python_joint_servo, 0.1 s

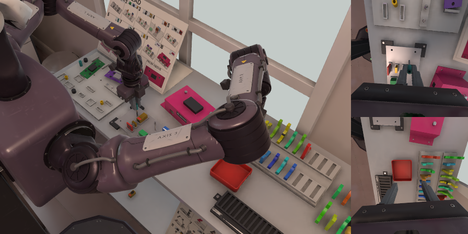R joints 127 44 -136 92 -70 25 -146, 524 -311 203, 0 1 -100, 99 13 0, 60. L joints 96 29 -111 105 -70 0 76, 437 94 78, 1 -1 -100, 100 1 1, 11. Torso joints 815. Base. Camera -73 -594 1038, 46 44 -77, 69 -73 0
right.servo_j([2.219, 0.771, -2.375, 1.613, -1.225, 0.434, -2.540])
right.gripper.move(0.060)
left.servo_j([1.674, 0.500, -1.940, 1.830, -1.229, 0.000, 1.325])
left.gripper.move(0.011)
torso.move(0.815)
base.move(0.000, 0.000, 0.000)

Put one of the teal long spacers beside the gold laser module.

left.servo_j([1.670, 0.499, -1.942, 1.827, -1.225, -0.004, 1.323])
left.gripper.move(0.000)
